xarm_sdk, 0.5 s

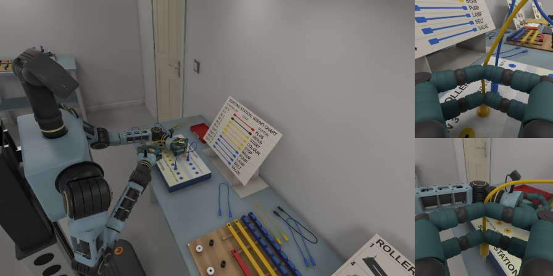R 396 107 178, 60 79 -7, 80 -60 0, 0, tips 19 -4 109, 19 7 110, -19 7 108, -19 -6 108. L 593 82 100, 38 -92 -6, -92 -38 -1, 0, tips 19 5 109, 19 -6 109, -19 -7 108, -19 6 108. Base. Camera 59 -692 862, 54 62 -58, 79 -60 9
right.set_servo_cartesian([396.3, 107.2, 178.2, 179.7, -85.8, 53.1])
right.set_gripper_position(0)
right.move_thumb(18.6, -4.4, 109.3)
right.move_index(18.6, 6.7, 109.8)
right.move_middle(-18.6, 6.7, 108.3)
right.move_ring(-18.6, -6.1, 108.2)
left.set_servo_cartesian([593.4, 81.9, 100.4, -173.5, -86.3, -74.1])
left.set_gripper_position(0)
left.move_thumb(18.6, 4.9, 108.7)
left.move_index(18.6, -5.8, 108.6)
left.move_middle(-18.6, -6.7, 108.4)
left.move_ring(-18.6, 6.5, 108.2)
base.move(0.0, 0.0, 0.0)

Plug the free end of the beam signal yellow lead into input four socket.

right.set_servo_cartesian([399.1, 107.9, 177.3, 180.8, -85.7, 52.1])
right.move_thumb(18.6, 2.9, 103.1)
right.move_index(18.6, -4.5, 100.6)
right.move_middle(-18.6, -1.6, 101.2)
right.move_ring(-18.6, 2.3, 101.0)
left.set_servo_cartesian([593.7, 83.2, 100.4, -180.6, -85.9, -66.9])
left.set_gripper_position(4)
left.move_thumb(18.6, -8.0, 96.8)
left.move_index(18.6, 13.2, 89.7)
left.move_middle(-18.6, 11.3, 90.4)
left.move_ring(-18.6, -11.5, 90.1)
base.move(-0.1, -0.1, 0.0)
